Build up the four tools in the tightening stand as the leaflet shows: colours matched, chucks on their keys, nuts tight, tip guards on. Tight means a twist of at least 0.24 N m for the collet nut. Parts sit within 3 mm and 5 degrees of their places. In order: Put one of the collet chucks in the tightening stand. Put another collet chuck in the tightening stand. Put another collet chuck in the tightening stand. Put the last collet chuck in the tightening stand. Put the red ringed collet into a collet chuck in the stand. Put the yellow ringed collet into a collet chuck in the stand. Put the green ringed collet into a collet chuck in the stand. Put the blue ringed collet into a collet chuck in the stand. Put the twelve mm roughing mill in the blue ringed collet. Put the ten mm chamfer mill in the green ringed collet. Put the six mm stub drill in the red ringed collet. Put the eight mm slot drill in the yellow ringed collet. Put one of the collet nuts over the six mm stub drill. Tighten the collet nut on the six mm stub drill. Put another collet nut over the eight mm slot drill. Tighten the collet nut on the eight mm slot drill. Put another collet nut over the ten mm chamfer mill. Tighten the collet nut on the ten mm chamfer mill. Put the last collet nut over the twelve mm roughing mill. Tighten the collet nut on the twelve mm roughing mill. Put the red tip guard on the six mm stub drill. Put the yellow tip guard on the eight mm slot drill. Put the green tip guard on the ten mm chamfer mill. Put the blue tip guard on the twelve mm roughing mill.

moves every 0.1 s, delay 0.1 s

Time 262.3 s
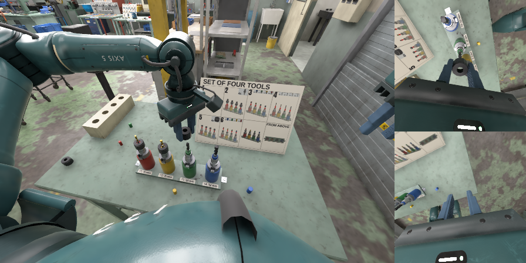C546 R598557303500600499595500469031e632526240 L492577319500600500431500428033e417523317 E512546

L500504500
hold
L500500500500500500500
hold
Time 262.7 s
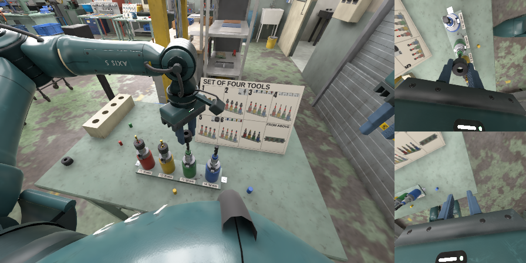C546 R598557303500600499595500469031e632526240 L493579319500600500433500425033e417524317 E512546

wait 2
L500500500
L500502500
L501504500
L500505500
L500505500
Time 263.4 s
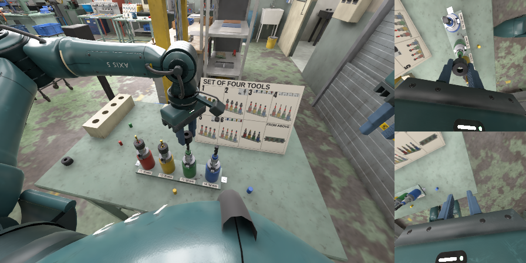C546 R598557303500600499595500469031e632526240 L493581319500600500433500426033e417524317 E512546

L500506500
L500506500
L500505500
L500505500
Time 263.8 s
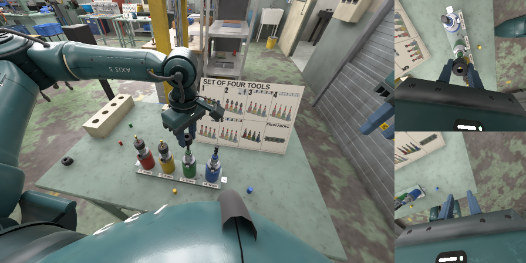C546 R598557303500600499595500469031e632526240 L493583319500600500433500426033e417526318 E512546

L500506500
L500506500
L500505500
L500505500
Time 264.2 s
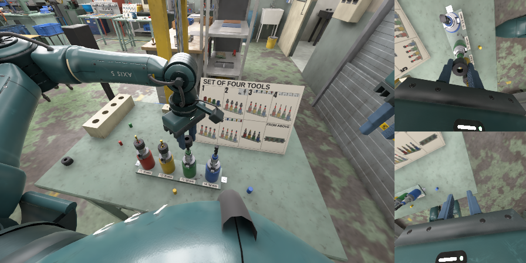C546 R598557303500600499595500469031e632526240 L493585319500600500433500426033e417527318 E512546

L500506500
L500506500
L500505500
L500505500
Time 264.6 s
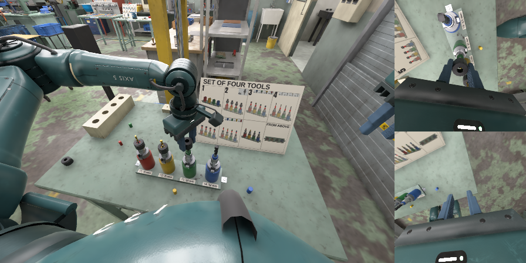C546 R598557303500600499595500469031e632526240 L493588319500600500433500426033e417528318 E512546

L500505500e500499500
L500506500
L500506500
L500506500
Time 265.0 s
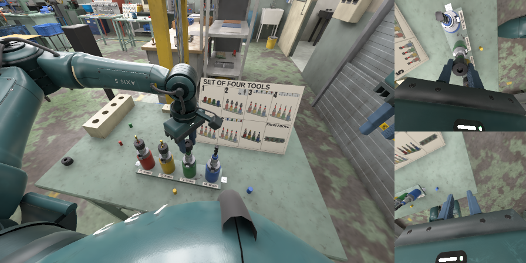C546 R598557303500600500595500469031e632526240 L493591319500600500433500426033e417529318 E512546

L500505500
L500505500
L500506501
L500506501
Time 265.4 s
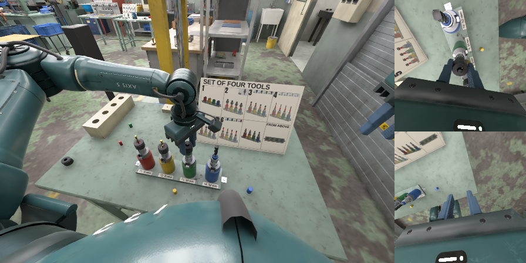C546 R598557303500600499595500469031e632526240 L493593319500600500433500426033e417530318 E512546

L500506500
L500505500
L500505500
L500506501
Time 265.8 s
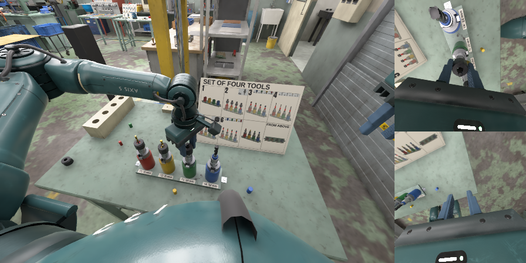C546 R598557303500600499595500469031e632526240 L493596319500600500433500426033e418531319 E512546

L500506501
L500505500
L500506500
L500500500
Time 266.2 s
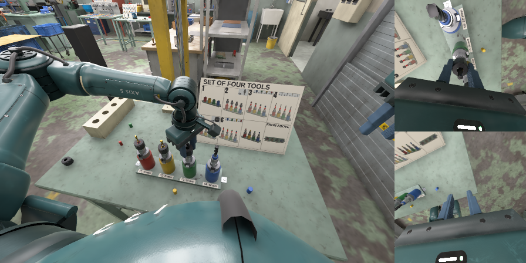C546 R598557303500600500595500469031e632526241 L493597320500600500433500426033e418532319 E512546

hold
hold
hold
hold
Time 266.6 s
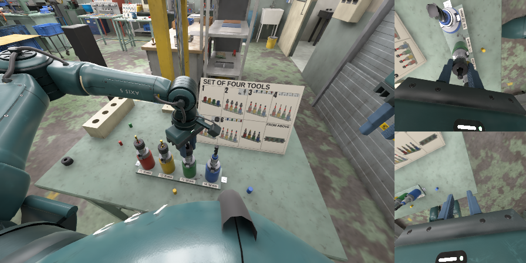C546 R598557303500600499595500469031e632526240 L493597319500600500433500426033e418532319 E512546

hold
L500494499
L500487499
L500480500
L500476500
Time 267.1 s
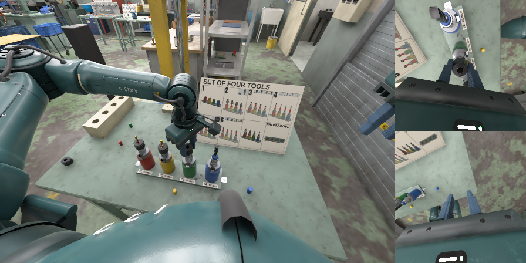C546 R598557303500600499595500469031e632526240 L493593319500600500433500426033e417530318 E512546

L500475500
L500477500
L500481500
L500485500
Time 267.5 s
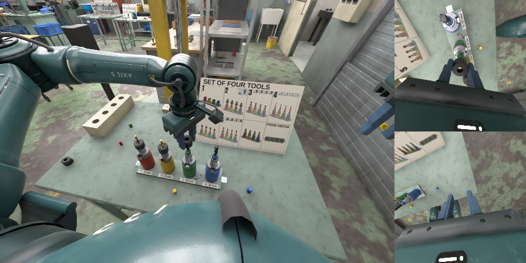C546 R598557303500600499595500469031e632526240 L493583319500600500433500425033e417526317 E512546

L500490500
L500493500
hold
hold
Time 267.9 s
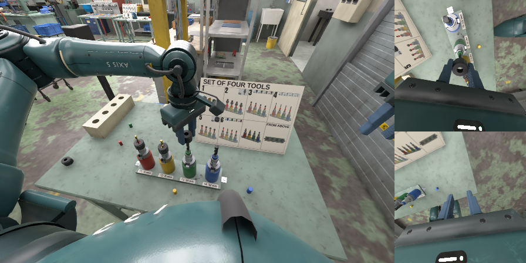C546 R598557303500600499595500469031e632526240 L493579319500600500433500425033e417524317 E512546

hold
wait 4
L500501499
L500503499
L500505500500499500500
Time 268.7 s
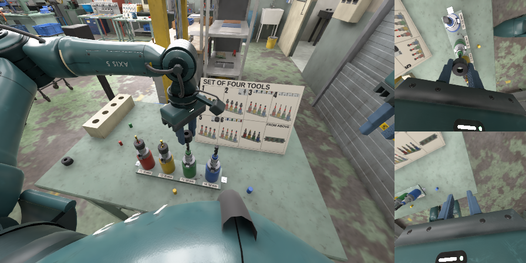C546 R598557303500600499595500469031e632526240 L493580319500600500433500426033e417524317 E512546

L500505500
L500505500
L500506500
L500506500
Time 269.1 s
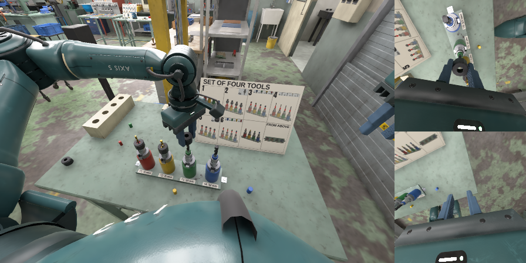C546 R598557303500600500595500469031e632526240 L493582319500600500434500425033e417526318 E512546

L500505500
L500505500
L500505500
L500506499
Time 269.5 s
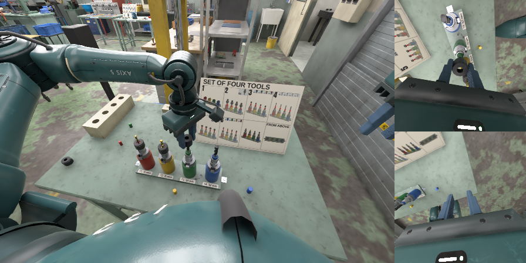C546 R598557303500600499595500469031e632526240 L493585319500600500434500425033e417527318 E512546

L500506499
L499506500
L499505500
L500505500
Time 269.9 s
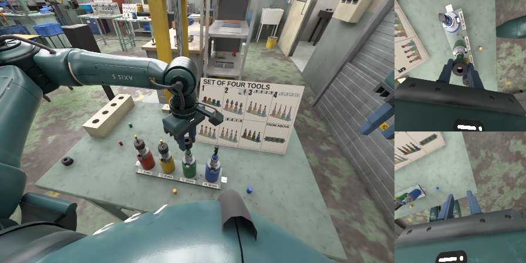C546 R598557303500600499595500469031e632526240 L492587319500600500434500425033e417528318 E512546

L500505500
L500506500
L500506500
L500505500
